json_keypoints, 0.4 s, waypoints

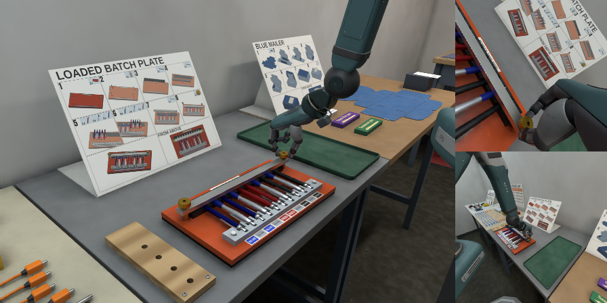R 402 -249 67, -6 -11 -99, 88 -47 0, 8, tips 11 30 124, 16 62 125, 7 44 67. Base. Camera 570 596 460, -3 -91 -42, -100 1 5
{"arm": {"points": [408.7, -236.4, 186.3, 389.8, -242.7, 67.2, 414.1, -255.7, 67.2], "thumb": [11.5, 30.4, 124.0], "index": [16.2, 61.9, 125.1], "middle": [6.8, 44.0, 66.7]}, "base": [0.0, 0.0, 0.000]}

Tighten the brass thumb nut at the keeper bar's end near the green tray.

{"arm": {"points": [398.1, -253.2, 187.0, 393.1, -243.7, 67.0, 408.1, -256.9, 67.0], "thumb": [20.5, 66.4, 108.0], "index": [22.1, 27.8, 107.4], "middle": [6.8, 44.0, 63.7]}}
